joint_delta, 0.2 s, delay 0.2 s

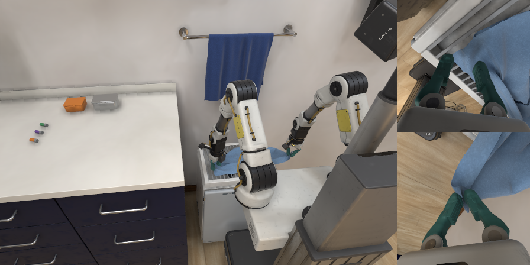R joints -17 28 -10 130 12 23 41, 368 -141 689, 0 0 -100, 70 71 1, 2. L joints 8 37 -4 126 9 18 18, 369 247 645, 0 0 -100, 62 -79 0, 29. Torso joints 484. Camera -406 436 1523, 76 -10 -64, -12 -99 1

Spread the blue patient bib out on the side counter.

R575497507521502482427502 L426485493524518488563500
